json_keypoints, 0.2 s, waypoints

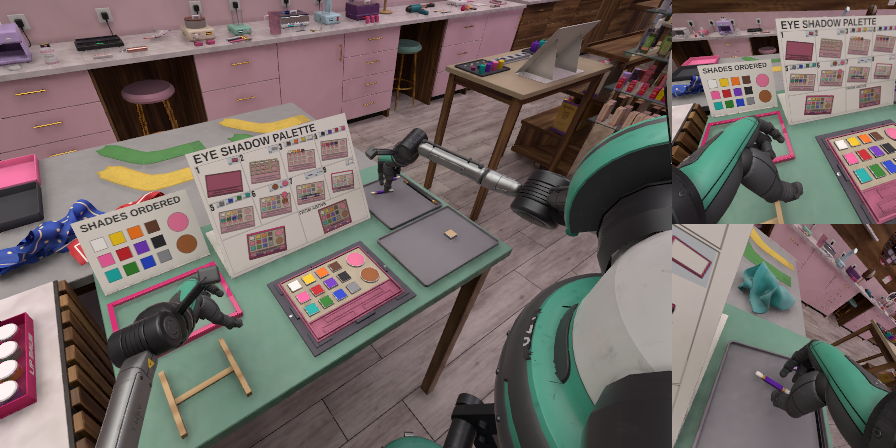R 509 -588 37, 0 0 -100, 71 -70 0, 12, tips 15 27 124, 16 66 125, 7 43 74, -10 40 66, -22 39 59. L 539 31 107, -20 -53 -82, -94 35 0, 45, tips 15 -6 124, 15 -87 126, 6 -44 74, -10 -40 66, -22 -39 59. Base. Camera 171 262 658, 39 -65 -66, -85 -53 3
{"right": {"points": [509.5, -588.6, 157.3, 497.7, -576.9, 37.4, 520.7, -599.6, 37.3], "thumb": [15.2, 27.2, 124.5], "index": [15.6, 65.8, 125.0], "middle": [6.6, 43.3, 74.3], "ring": [-9.9, 40.3, 66.0], "little": [-21.6, 39.1, 59.5]}, "left": {"points": [563.7, 94.9, 205.8, 509.1, 42.2, 107.4, 569.4, 19.3, 107.3], "thumb": [15.0, -5.9, 124.3], "index": [15.1, -87.4, 125.6], "middle": [6.2, -43.6, 74.2], "ring": [-9.8, -40.1, 65.9], "little": [-21.6, -39.1, 59.4]}, "base": [0.0, 0.0, 0.000]}

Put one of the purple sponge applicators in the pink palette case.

{"right": {"points": [509.8, -588.3, 151.9, 497.9, -576.9, 32.0, 520.9, -599.7, 31.9], "thumb": [15.2, 27.8, 123.9], "index": [15.5, 66.0, 125.0], "ring": [-9.7, 40.2, 66.7], "little": [-21.4, 39.2, 59.4]}, "left": {"points": [563.5, 94.9, 205.8, 508.9, 42.2, 107.5, 569.2, 19.4, 107.4], "thumb": [14.9, -5.9, 124.3], "index": [15.1, -87.8, 125.8], "middle": [6.2, -43.5, 74.4], "ring": [-9.8, -40.1, 66.0], "little": [-21.4, -38.8, 58.9]}}
